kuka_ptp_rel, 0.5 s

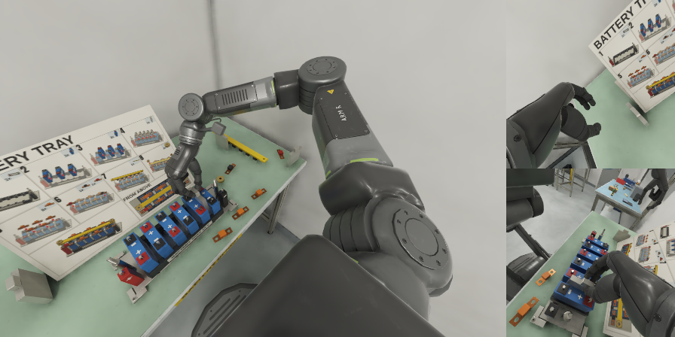R joints 109 44 -115 97 141 -64 -59, 396 -129 118, -27 -3 -96, -14 99 1, 7, tips 14 36 124, 23 58 125, 5 58 125, -10 43 56, -22 42 51. L joints 76 74 -52 118 71 -83 40, 455 341 216, 0 0 -100, -100 0 0, 36, tips 15 -21 124, 24 -72 125, 6 -72 126, -10 -40 66, -21 -39 59. Torso joints 263. Base. Head -42 45. Camera 84 -53 532, 48 -47 -74, -67 -74 4

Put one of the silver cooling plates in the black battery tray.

R: PTP_REL {A1 0.18, A2 1.16, A3 -0.23, A4 2.12, A5 -1.51, A6 1.69, A7 0.24}
R: GRIP(0.0)
